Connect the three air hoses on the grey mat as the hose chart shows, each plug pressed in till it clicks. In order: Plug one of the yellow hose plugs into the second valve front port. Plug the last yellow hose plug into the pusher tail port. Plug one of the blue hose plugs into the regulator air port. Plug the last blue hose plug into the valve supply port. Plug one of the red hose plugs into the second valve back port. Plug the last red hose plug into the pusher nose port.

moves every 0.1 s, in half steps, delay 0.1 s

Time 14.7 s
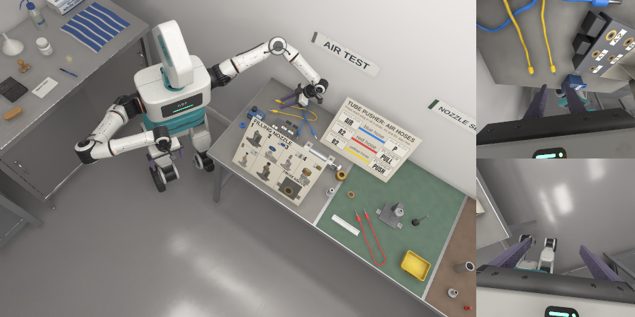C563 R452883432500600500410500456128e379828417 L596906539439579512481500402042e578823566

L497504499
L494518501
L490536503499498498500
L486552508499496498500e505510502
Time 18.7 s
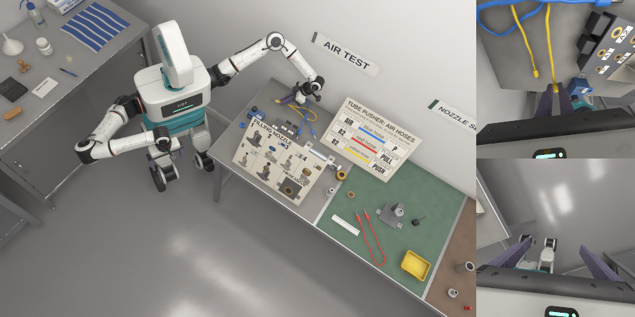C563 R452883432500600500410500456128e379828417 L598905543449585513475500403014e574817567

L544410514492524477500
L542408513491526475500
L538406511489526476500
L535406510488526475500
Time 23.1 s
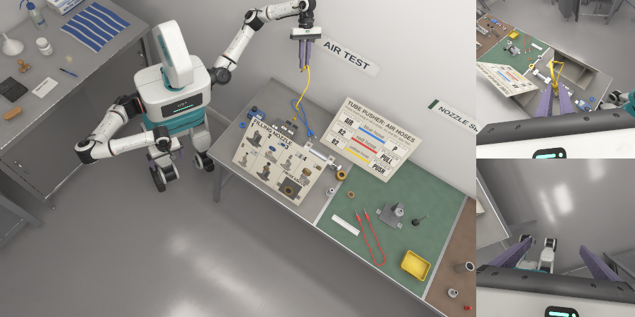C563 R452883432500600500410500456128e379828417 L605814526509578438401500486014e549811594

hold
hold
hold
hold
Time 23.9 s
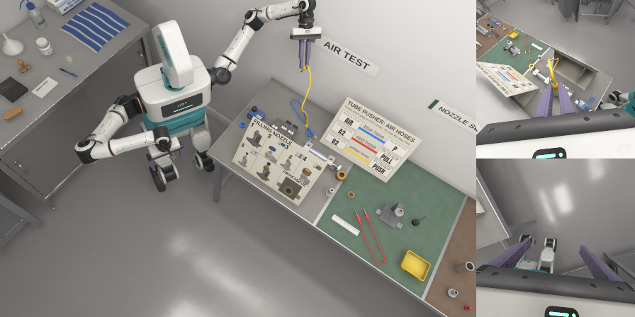C563 R452883432500600500410500456128e379828417 L605815526509578438401500486014e549811594

hold
hold
hold
hold
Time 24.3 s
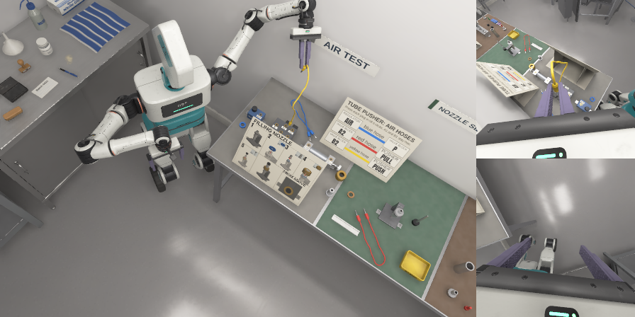C563 R452883432500600500410500456128e379828417 L605815526509578438401500486014e549811594

hold
hold
hold
hold
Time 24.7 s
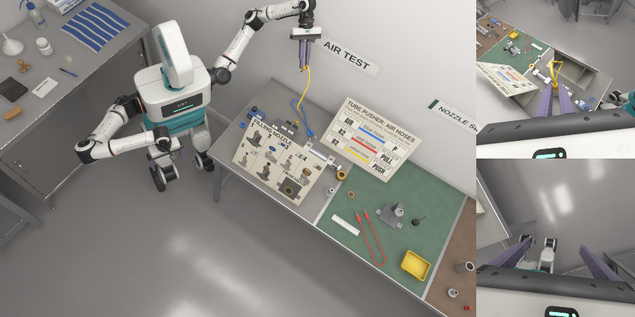C563 R452883432500600500410500456128e379828417 L605815526509578438401500486014e549811594

hold
hold
hold
hold
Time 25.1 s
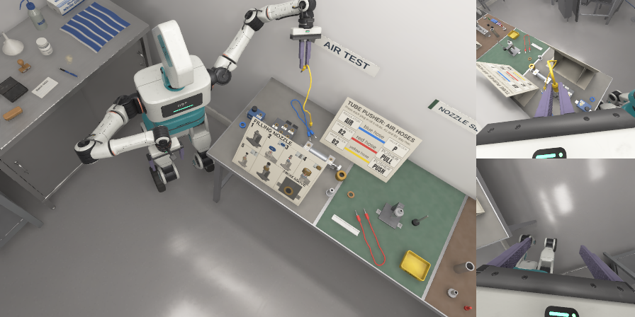C563 R452883432500600500410500456128e379828417 L605815526509578438401500486014e549811594

hold
hold
hold
hold
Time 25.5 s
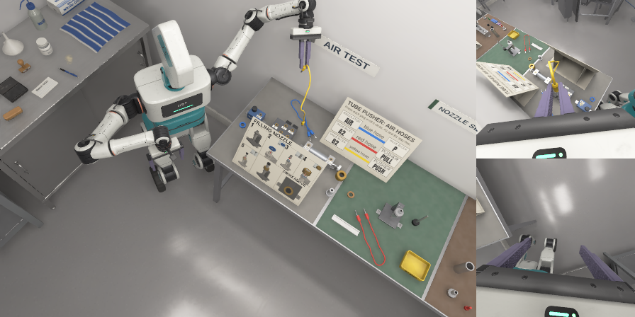C563 R452883432500600500410500456128e379828417 L605815526509578438401500486014e549811594

hold
hold
hold
hold
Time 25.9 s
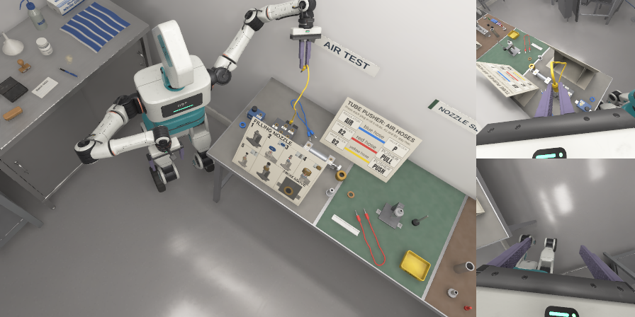C563 R452883432500600500410500456128e379828417 L605814526509578438401500486014e549811594

hold
hold
hold
hold
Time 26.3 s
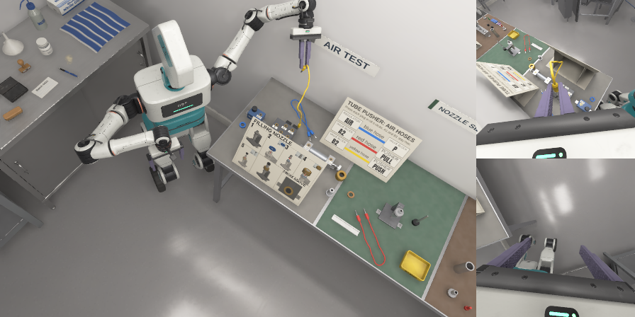C563 R452883432500600500410500456128e379828417 L605815526509578438401500486014e549811594

hold
hold
hold
hold
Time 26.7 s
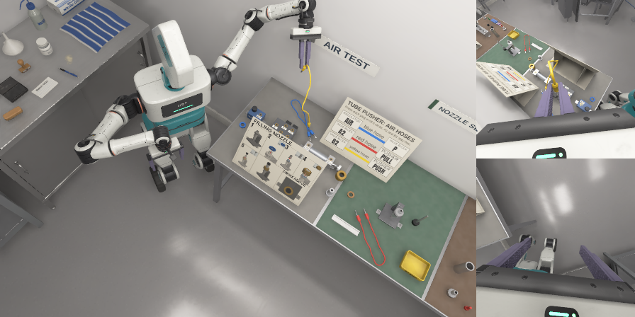C563 R452883432500600500410500456128e379828417 L605815526509578438401500486014e549811594

hold
hold
hold
hold
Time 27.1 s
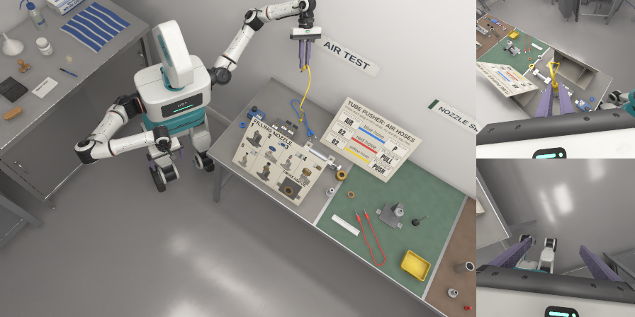C563 R452883432500600500410500456128e379828417 L605815526509578438401500486014e549811594

hold
hold
hold
hold
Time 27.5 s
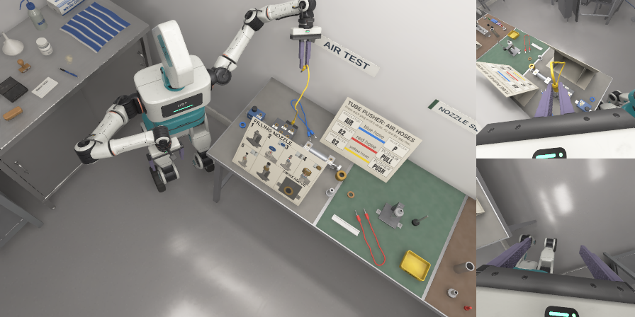C563 R452883432500600500410500456128e379828417 L605814526509578438401500486014e549811594

hold
hold
hold
hold
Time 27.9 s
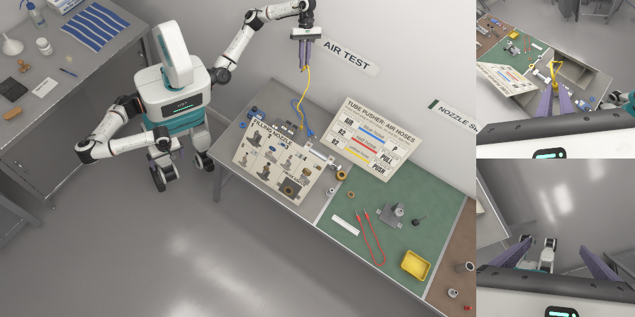C563 R452883432500600500410500456128e379828417 L605815526509578438401500486014e549811594

hold
hold
hold
hold
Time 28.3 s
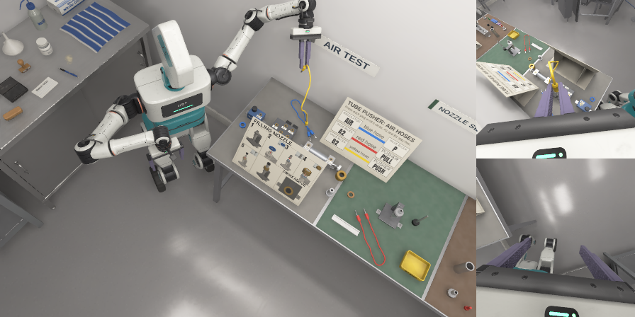C563 R452883432500600500410500456128e379828417 L605815526509578438401500486014e549811594

hold
hold
hold
hold
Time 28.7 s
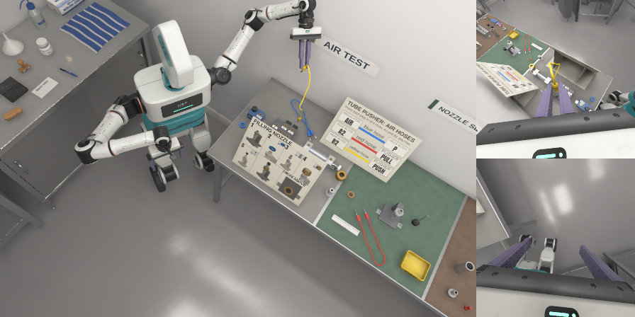C563 R452883432500600500410500456128e379828417 L605815526509578438401500486014e549811594

hold
hold
hold
hold
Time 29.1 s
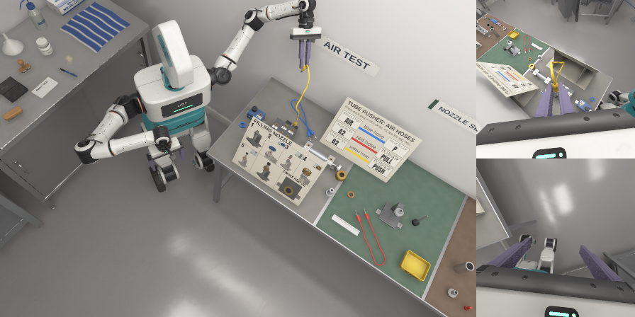C563 R452883432500600500410500456128e379828417 L605815526509578438401500486014e549811594

hold
hold
hold
hold
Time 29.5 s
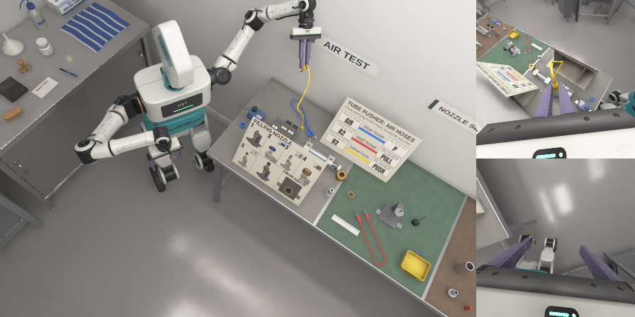C563 R452883432500600500410500456128e379828417 L605815526509578438401500486014e549811594

hold
hold
hold
hold
